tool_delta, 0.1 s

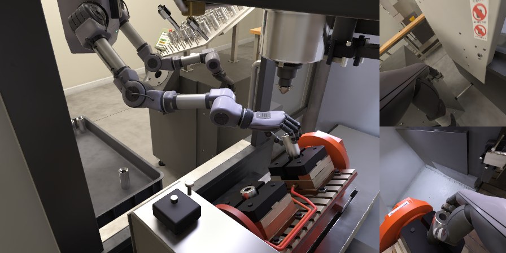R 302 472 734, 63 77 -10, 75 -64 -17, 33, tips 16 23 124, 23 72 125, 5 70 126, -12 65 122, -32 66 109. L 193 637 1422, -7 99 -12, -81 -13 -57, 96, tips 15 12 123, 26 -105 124, 5 -106 125, -16 -106 122, -40 -102 103. Base. Camera 751, 0 50 86, 100 1 0

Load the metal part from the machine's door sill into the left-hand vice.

R498499505500500500485t504534488i499482495m500488496r500500500l500500500 L501500500 B500500500
